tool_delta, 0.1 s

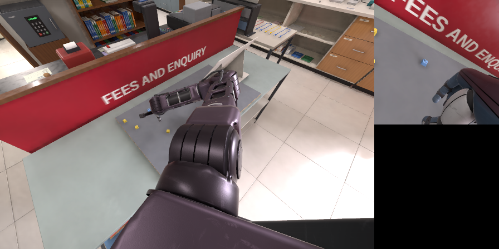R -151 586 465, 2 100 -5, -28 5 96, 14, tips 13 20 105, 13 58 105, 5 37 62, -9 33 56, -18 33 50. Base. Head -72 54. Camera 676, 0 81 58, 100 0 0

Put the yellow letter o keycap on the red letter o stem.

R537507502499500490501t500500500i500500500m500500500r500500500l501500499 B500500500
